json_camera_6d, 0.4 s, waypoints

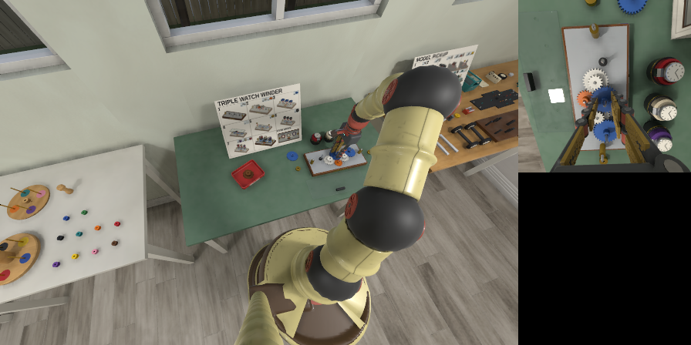R 400 -104 989, -1 47 88, -24 -86 46, 27. Base. Camera 887, 0 -47 -88
{"arm": {"position": [0.400, -0.104, 0.989], "rotation": [-0.972, 0.205, -0.115, -0.235, -0.858, 0.456], "gripper": 0.027}, "base": [0.000, 0.000, 0.000]}

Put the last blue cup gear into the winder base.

{"arm": {"position": [0.394, -0.123, 0.950], "rotation": [-0.972, 0.206, -0.115, -0.235, -0.859, 0.455], "gripper": 0.028}, "base": [0.000, 0.000, 0.000]}
